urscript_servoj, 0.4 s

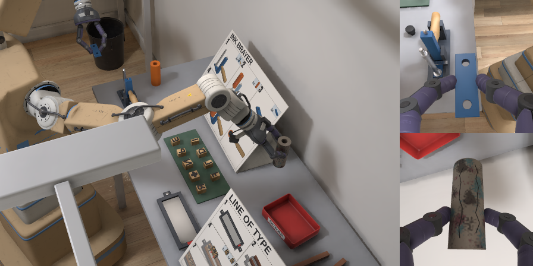R joints 144 68 -125 53 -69 -12 22, 459 -769 233, 50 -50 -71, 71 70 1, 30, tips 0 -23 145, 0 24 146. L joints 138 17 -140 101 10 46 -173, 359 12 186, -25 -66 -71, -94 35 0, 17, tips 0 17 145, 0 -17 146. Torso joints 380. Base. Camera -356 -1225 1266, 49 47 -74, 72 -69 4
servoj([2.5116, 1.1822, -2.1797, 0.9293, -1.2065, -0.2092, 0.3905]) # right
rq_move(194) # right
set_thumb([0.000, -0.023, 0.145]) # right
set_index([0.000, 0.024, 0.146]) # right
servoj([2.4046, 0.2982, -2.4521, 1.7585, 0.1781, 0.8043, -3.0130]) # left
rq_move(220) # left
set_thumb([0.000, 0.017, 0.145]) # left
set_index([0.000, -0.017, 0.146]) # left
set_torso([0.380])
set_base([0.000, 0.000, 0.0000])

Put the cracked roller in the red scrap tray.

servoj([2.2631, 1.1924, -2.1935, 0.7635, -1.0451, -0.2612, 0.5464]) # right
rq_move(224) # right
set_thumb([0.000, 0.004, 0.133]) # right
set_index([0.000, -0.015, 0.127]) # right
servoj([2.4042, 0.2987, -2.4523, 1.7578, 0.1784, 0.8058, -3.0132]) # left
rq_move(251) # left
set_thumb([0.000, -0.009, 0.132]) # left
set_index([0.000, 0.020, 0.124]) # left
